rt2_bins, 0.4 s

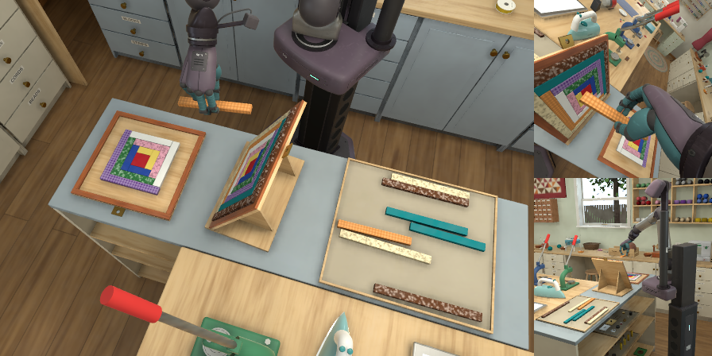R 493 49 1170, -7 3 -100, 84 54 -5, 17, tips 14 31 124, 23 63 125, 7 63 125, -10 42 56, -22 42 51. Base. Camera 819 525 1894, -33 -31 -89, -70 72 1

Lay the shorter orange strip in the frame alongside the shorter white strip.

0 153 63 67 138 99 120 248 128 128 128 128 128 128 128 128 128 128 128 128 128 128 128 128 128 128
